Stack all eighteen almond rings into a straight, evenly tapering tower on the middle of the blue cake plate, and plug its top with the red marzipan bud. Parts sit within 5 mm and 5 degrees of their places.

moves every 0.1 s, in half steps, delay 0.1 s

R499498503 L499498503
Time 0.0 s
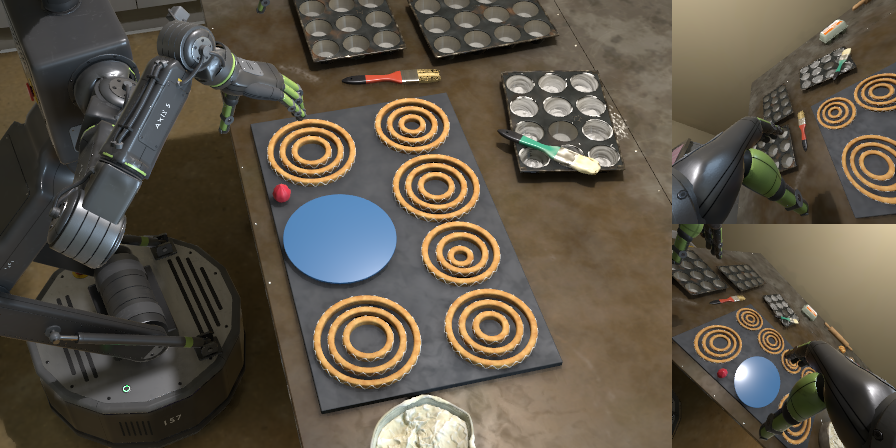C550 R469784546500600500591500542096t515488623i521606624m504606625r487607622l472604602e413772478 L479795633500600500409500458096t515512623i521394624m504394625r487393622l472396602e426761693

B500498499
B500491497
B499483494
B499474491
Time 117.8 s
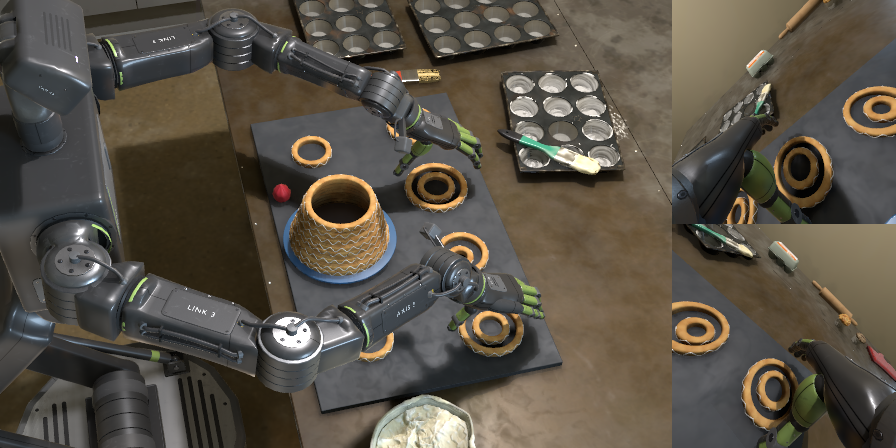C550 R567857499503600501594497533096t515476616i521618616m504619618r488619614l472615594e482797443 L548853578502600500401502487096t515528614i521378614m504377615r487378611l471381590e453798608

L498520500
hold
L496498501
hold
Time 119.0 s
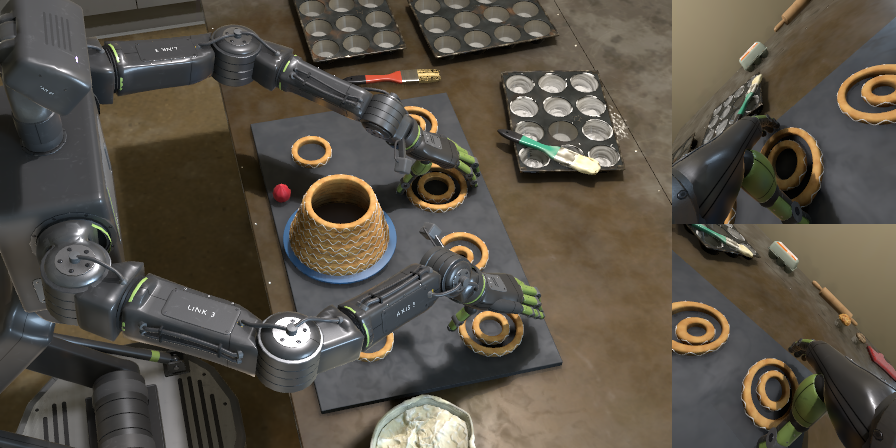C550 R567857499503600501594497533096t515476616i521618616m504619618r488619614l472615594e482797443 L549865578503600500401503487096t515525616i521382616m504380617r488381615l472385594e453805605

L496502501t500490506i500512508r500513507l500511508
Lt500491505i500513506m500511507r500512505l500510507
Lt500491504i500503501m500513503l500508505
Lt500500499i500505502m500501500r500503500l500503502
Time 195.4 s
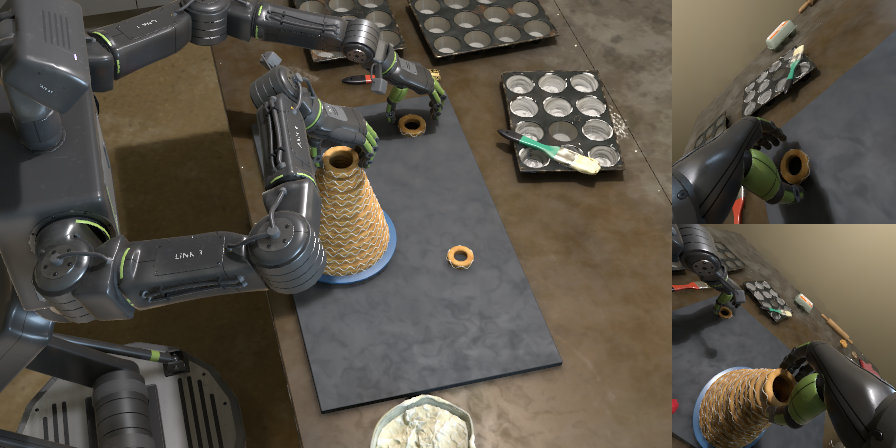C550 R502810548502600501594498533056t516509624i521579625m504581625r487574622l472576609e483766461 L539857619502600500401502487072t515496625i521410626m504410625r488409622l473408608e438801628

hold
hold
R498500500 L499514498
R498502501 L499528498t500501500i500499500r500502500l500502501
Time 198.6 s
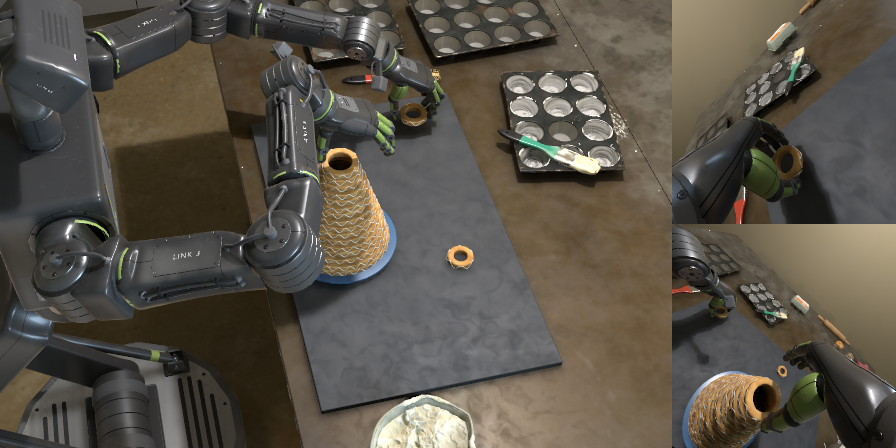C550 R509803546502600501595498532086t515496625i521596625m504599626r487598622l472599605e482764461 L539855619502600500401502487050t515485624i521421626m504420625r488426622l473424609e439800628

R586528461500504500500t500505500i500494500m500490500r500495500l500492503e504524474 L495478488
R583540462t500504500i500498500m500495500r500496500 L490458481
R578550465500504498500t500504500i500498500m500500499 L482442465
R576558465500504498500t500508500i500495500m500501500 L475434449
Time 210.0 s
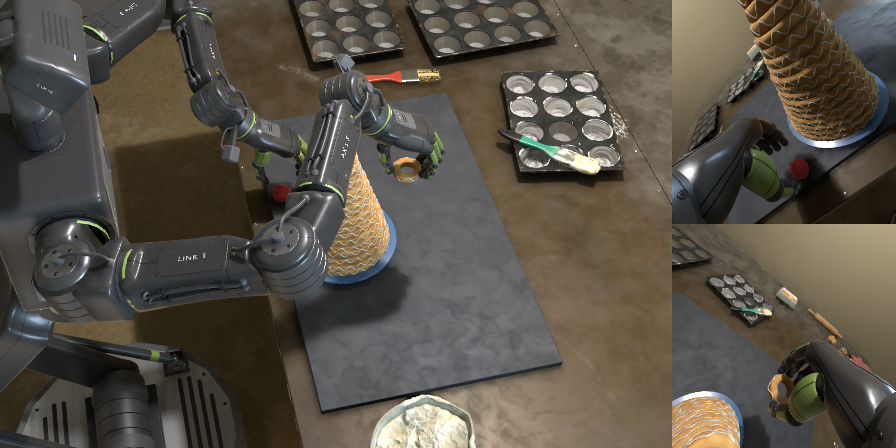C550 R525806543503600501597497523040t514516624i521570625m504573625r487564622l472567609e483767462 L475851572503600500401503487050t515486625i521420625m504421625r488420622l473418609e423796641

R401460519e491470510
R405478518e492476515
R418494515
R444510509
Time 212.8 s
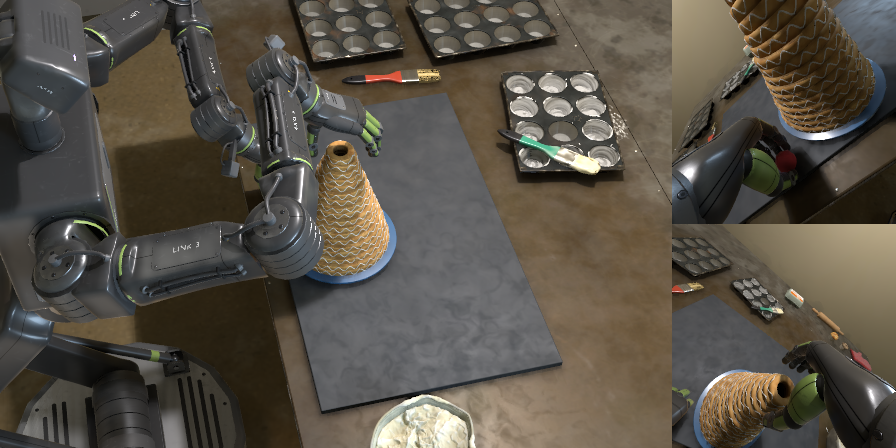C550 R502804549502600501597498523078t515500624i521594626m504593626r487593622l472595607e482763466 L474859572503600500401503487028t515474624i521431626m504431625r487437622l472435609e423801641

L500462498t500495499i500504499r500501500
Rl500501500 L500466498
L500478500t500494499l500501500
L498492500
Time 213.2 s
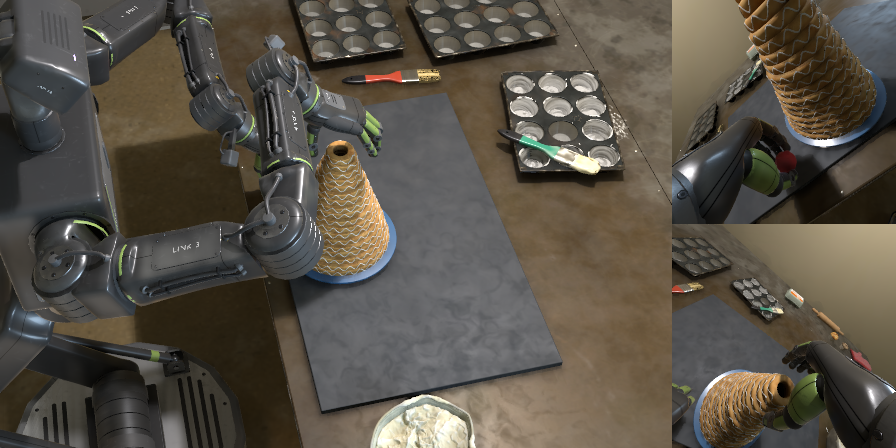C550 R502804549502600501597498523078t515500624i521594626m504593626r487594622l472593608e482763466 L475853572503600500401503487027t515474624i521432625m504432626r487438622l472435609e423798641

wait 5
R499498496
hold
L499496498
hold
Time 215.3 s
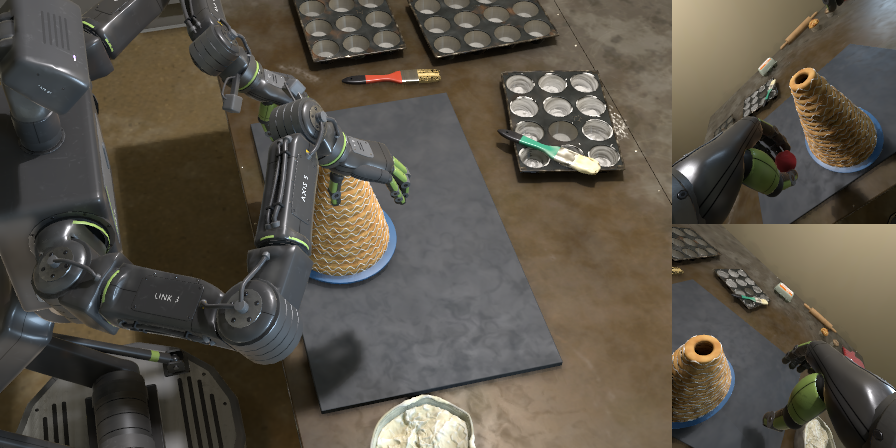C550 R513797510500600500595499530078t515500624i521594626m504593626r487594622l472593608e473767429 L480814567503600500401503487027t515474624i521432625m504432626r487438622l472436609e430776636

R528502402500496500500 L535424465
R525504412500496500500 L539428458
R521508423500496502500 L542434453e538454443
R516510442 L550448448500500498500
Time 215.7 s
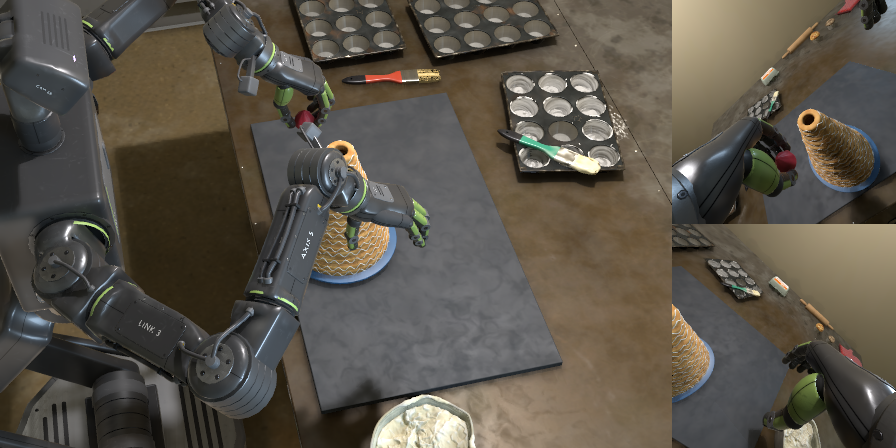C550 R518798493500600501595500532078t515500624i521594626m504593626r487594622l472593608e467772418 L488800559502600500401502487027t515474624i522432625m504432626r487438622l472436609e436770629

R509510463 L554464445
R502504484 L551488451t501493499
R499500498 L542508463m501504499
L526520479t501492498i499504499
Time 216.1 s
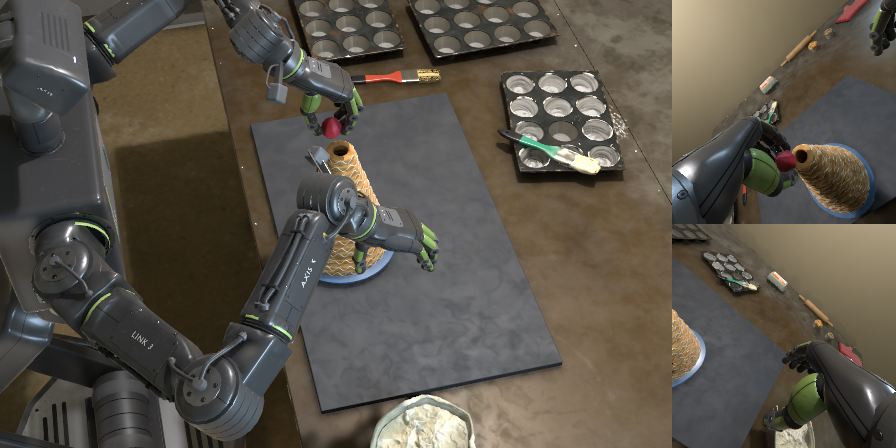C550 R521800485499600501594500533078t515500624i521594626m504593626r487594622l472593608e463775413 L500795547503600501401503487027t516474624i522432625m504432626r487438622l472436609e446764614

L510522492t500493498
L500514498t500494499i499503500
hold
hold
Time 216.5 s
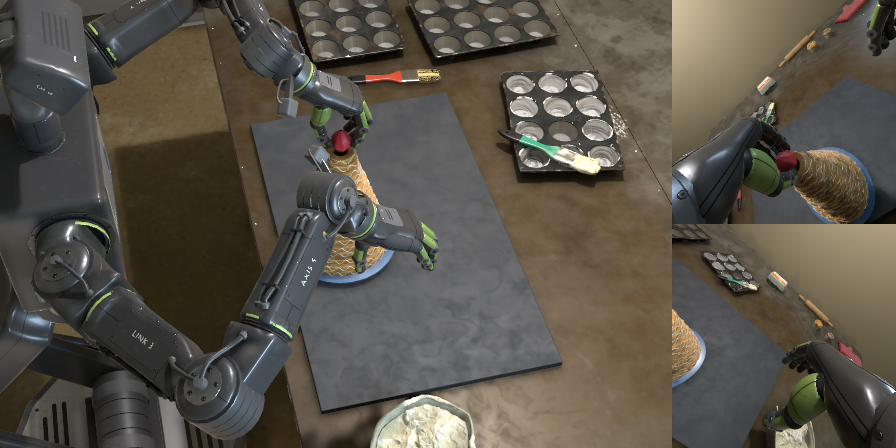C550 R520800486499600500594500533078t515500624i521594626m504593626r487594622l472593608e463775413 L502798546503600500401503487027t516474624i521432625m504432626r487438622l472436609e447766612

Li500503499
hold
hold
R497498503 L497498505
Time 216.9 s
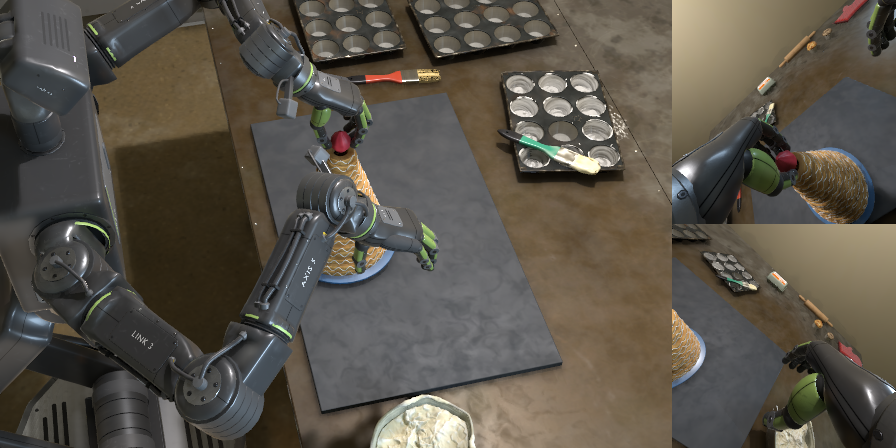C550 R521800486499600500594500533078t515500624i521594626m504593626r487594622l472593608e463775413 L502798545503600500401503487027t516474625i521432625m504432626r487438622l472436609e447766612

R497496505 L496498507
hold
hold
R498498501
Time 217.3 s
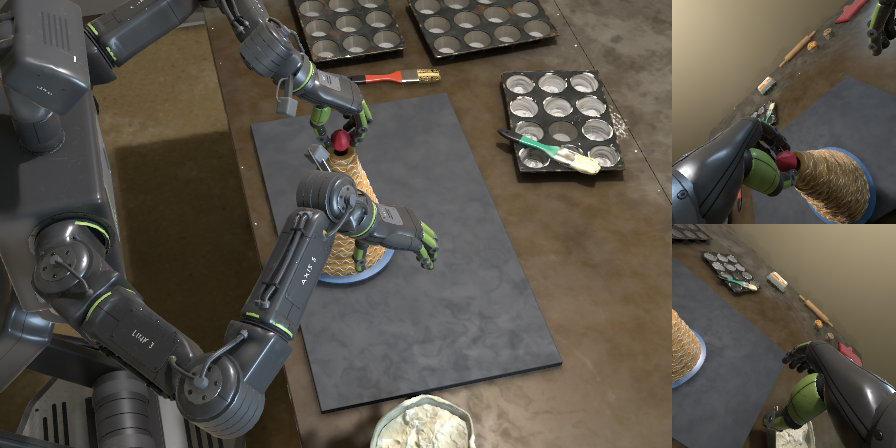C550 R520800486499600500594500533078t515500624i521594626m504593626r487594622l472593608e463775413 L502799546503600500401503487027t516474625i521432625m504432626r487438622l472436609e447766613

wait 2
L496500501
L494504499
L496508499
L498510501
L497510503
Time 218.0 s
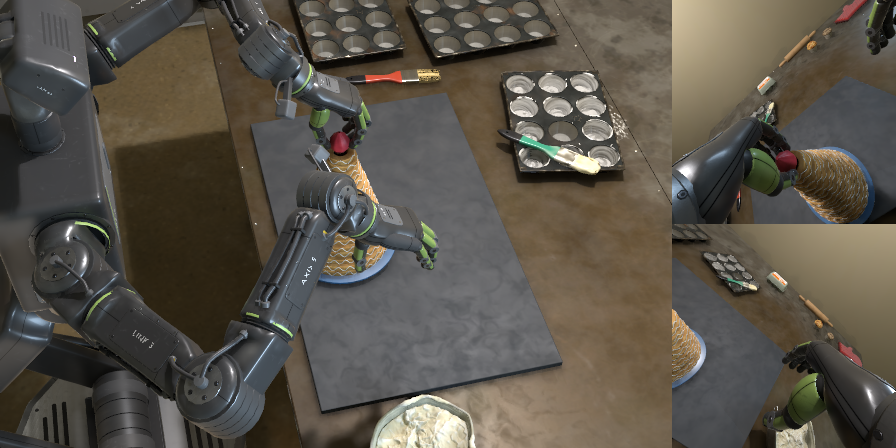C550 R520800486499600500594500533078t515500624i521594626m504593626r487594622l472593608e463775413 L502800546503600500401503487027t516474625i521432625m504432626r487438622l472436609e447767613

L497508503
L497504503
L498502501t500496499i500501500m500502499
L498498501t500499500i500501500m500501500
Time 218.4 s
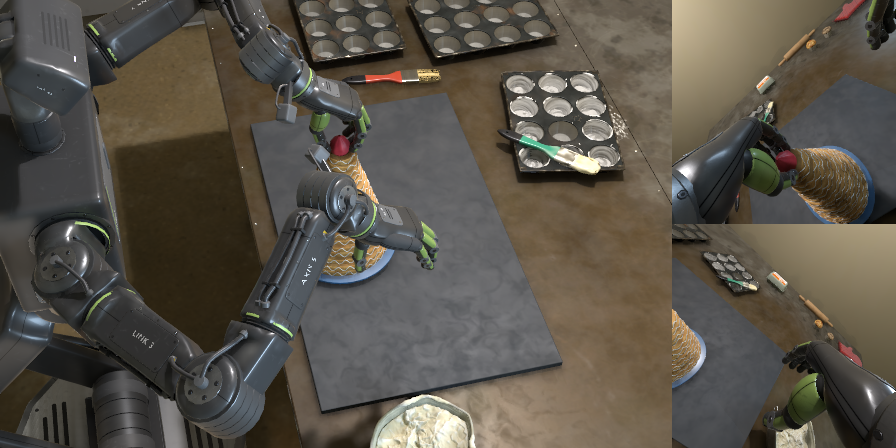C550 R520800486499600500594500533078t515500624i521594626m504593626r487594622l472593608e463775413 L502802546503600500401503487027t516474625i521432625m504432626r487438622l472436609e447768613

L498496501t500502500i500498500m500498500r500498500l500498500
L500492502t500504500i500496500m500496500r500495500l500495500
L500484502t500509500i500490500m500490500r500490500l500488500
L498476501t500511500i500489500m500489500r500485500l500487500
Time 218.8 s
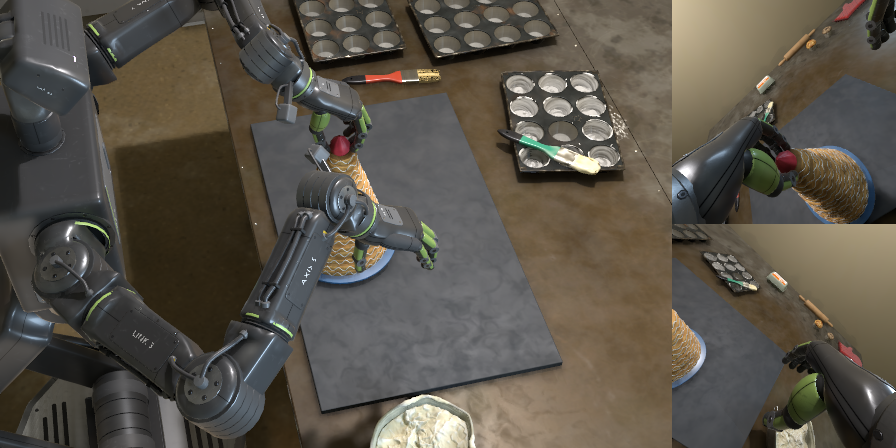C550 R520800486499600500594500533078t515500624i521594626m504593626r487594622l472593608e463775413 L502801546503600500401503487032t516477625i521430625m504430626r487436622l472434609e447768613

L496476501i500493500r500486500l501489500
L496486501t499504500i500497500l500493500
L498494501l500496500
hold
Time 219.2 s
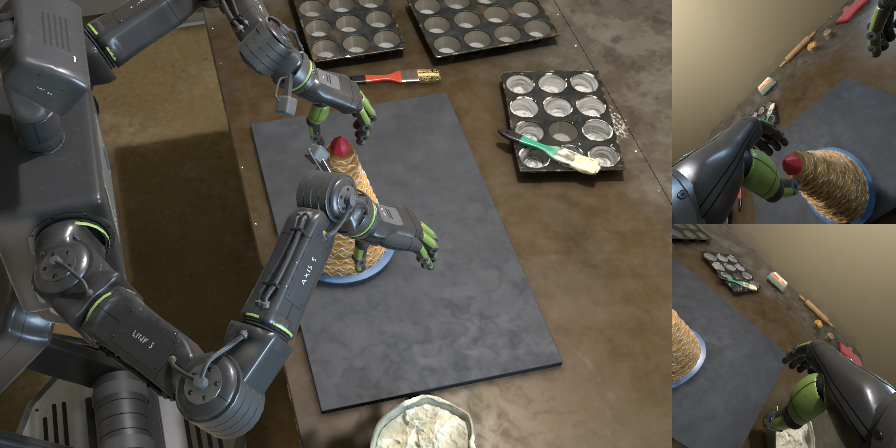C550 R520800486499600500594500533078t515500624i521594626m504593626r487594622l472593608e463775413 L502798546503600500401503487052t516487625i521420625m504419626r487420622l473420609e447766613

Ll500499500
L496494507
L496490517
L492486531e485494521
L490486551e475496535
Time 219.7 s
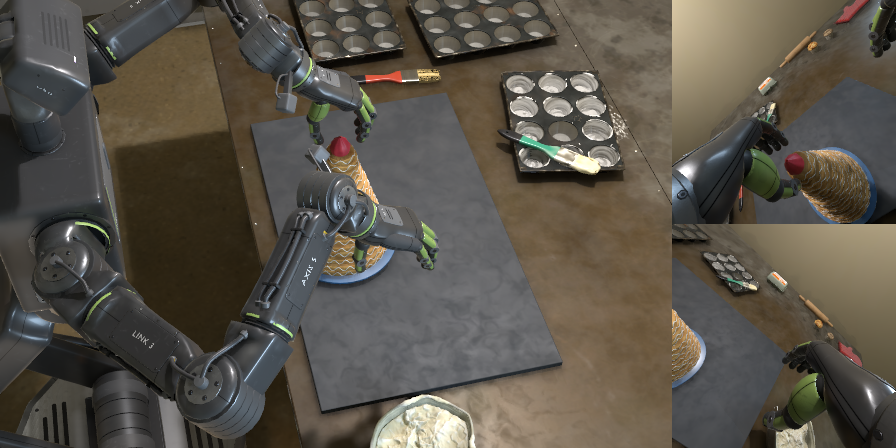C550 R521800486499600500594500533078t515500624i521594626m504593626r487594622l472593608e463775413 L502797547503600500401503487053t515487625i521420625m504419626r487419622l472418609e446766614

L486486569500500502500e466502547
L484486583
L482484590
L481486594500500502500
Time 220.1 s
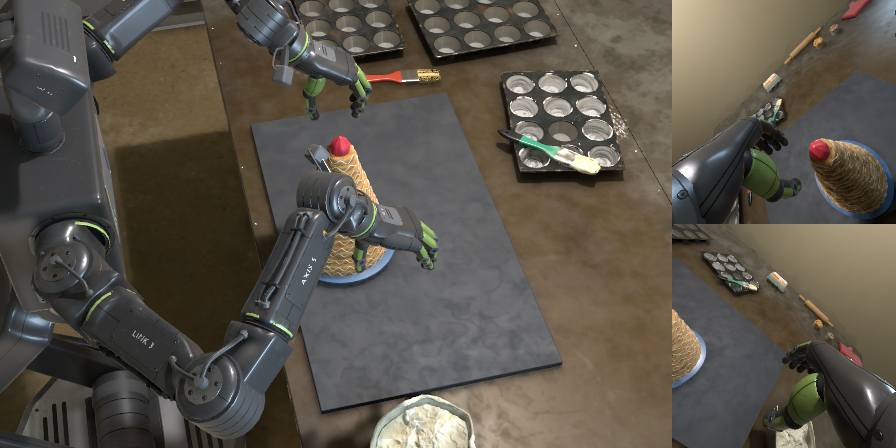C550 R520800486499600500594500533078t515500624i521594626m504593626r487594622l472593608e463775413 L499794561502600500401502487053t515487625i521420625m504419626r487419622l472418609e439766624

L483488597
L483494597
L481496596501500502500e439512547
L481498596
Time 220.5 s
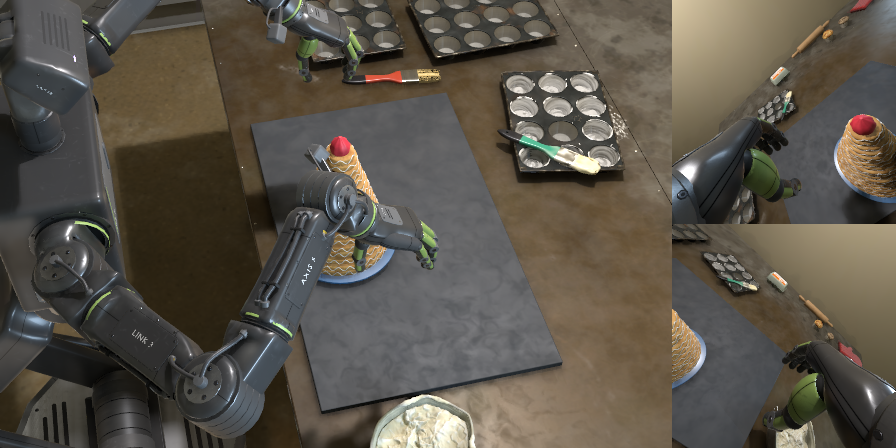C550 R520800486499600500594500533078t515500624i521594626m504593626r487594622l472593608e463775413 L496792581502600500401502487053t515487625i521420625m504419626r487419622l472418609e427770636

L482498592
L482500582
L486500567500500502500
L491502547
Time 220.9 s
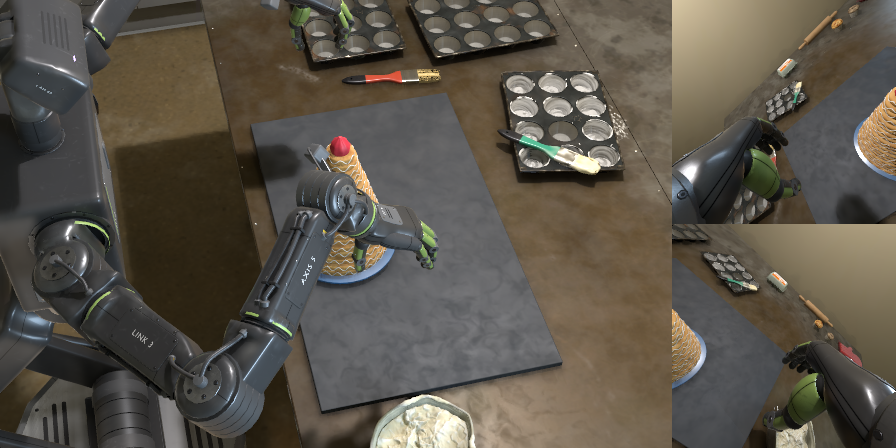C550 R520800486499600500594500533078t515500624i521594626m504593626r487594622l472593608e463775413 L493792601501600500401501487053t515487625i521420625m504419626r487419622l472418609e414774644

L495502528
L497500512
hold
hold
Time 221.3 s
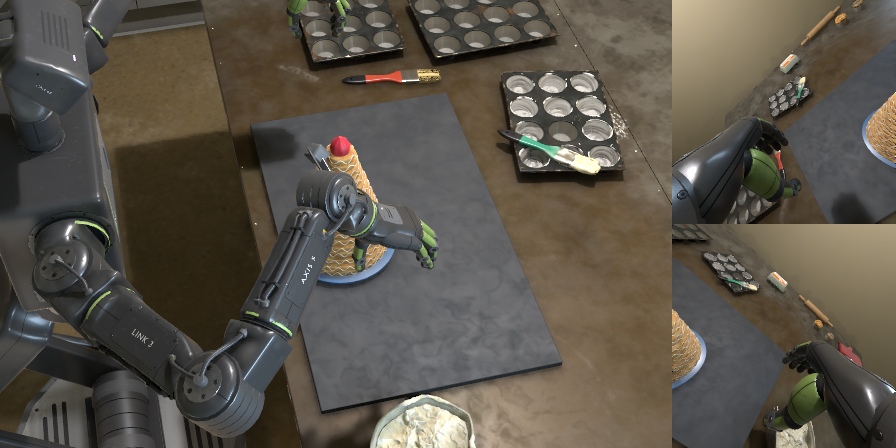C550 R520800486499600500594500533078t515500624i521594626m504593626r487594622l472593608e463775413 L492793608500600500401500487053t515487625i521420625m504419626r487419622l472418609e411776646

hold
hold
L499498498
L499498496
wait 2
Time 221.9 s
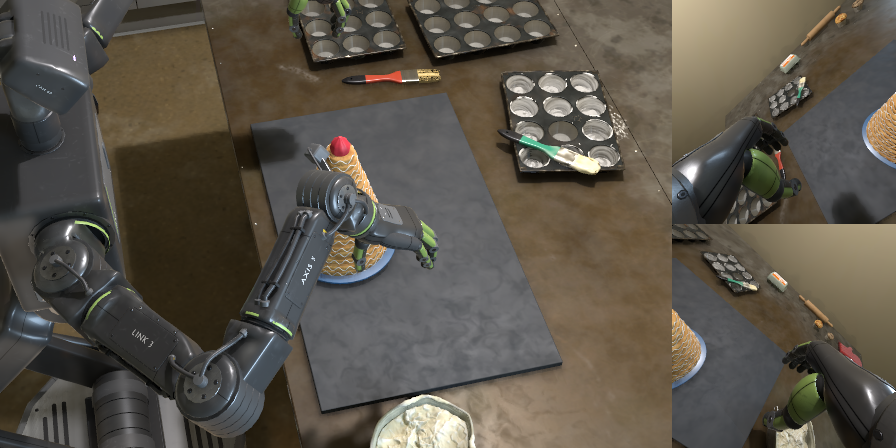C550 R520800486499600500594500533078t515500624i521594626m504593626r487594622l472593608e463775413 L492793608500600500401500487053t515487625i521420625m504419626r487419622l472418609e411776646

hold
hold
hold
hold
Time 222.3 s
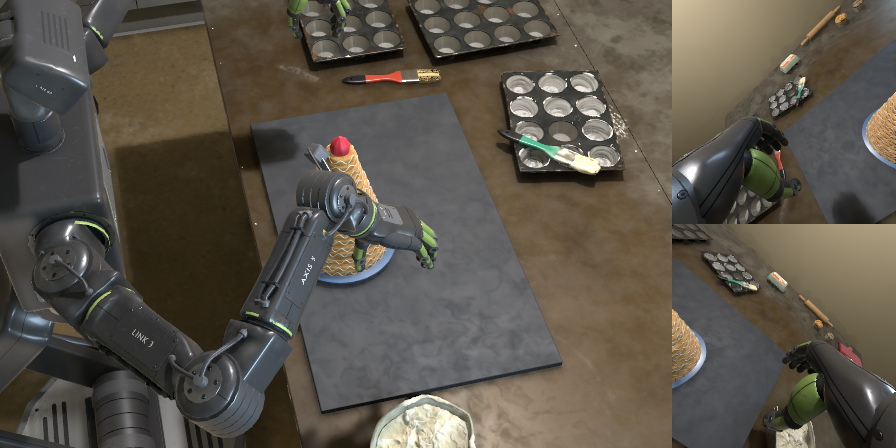C550 R520800486499600500594500533078t515500624i521594626m504593626r487594622l472593608e463775413 L492793608500600500401500487053t515487625i521420625m504419626r487419622l472418609e411776646

hold
hold
hold
hold
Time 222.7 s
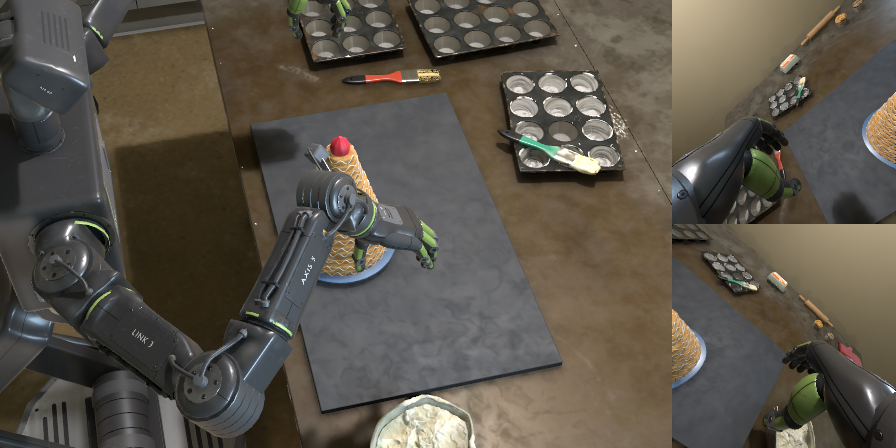C550 R520800486499600500594500533078t515500624i521594626m504593626r487594622l472593608e463775413 L492793608500600500401500487053t515487625i521420625m504419626r487419622l472418609e411776646

done
